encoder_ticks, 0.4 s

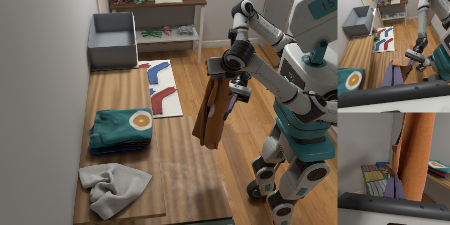R joints 130 15 -130 122 -15 -38 -37, 479 131 1167, 56 80 -21, 82 -57 1, 3. L joints 121 25 -78 38 -50 107 129, 535 131 1369, 3 -67 -74, -100 -4 0, 3. Torso joints 399. Base. Camera 837 1024 2006, -11 -74 -66, -99 15 0
3526,2219,564,3440,1879,1616,1626,3,3427,2328,1164,2486,1483,3260,3510,3,399,0,0,2048

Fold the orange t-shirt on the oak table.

3526,2219,564,3440,1879,1616,1626,0,3427,2328,1164,2485,1483,3261,3510,0,399,0,0,2048
